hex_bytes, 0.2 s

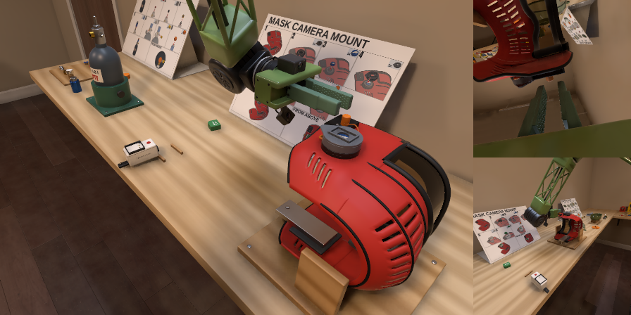R 163 213 422, 66 0 -75, 75 1 66, 21. Camera 462, 0 59 81, 100 -1 0

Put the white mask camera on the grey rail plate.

7EF7F27D481C81F81B7A0
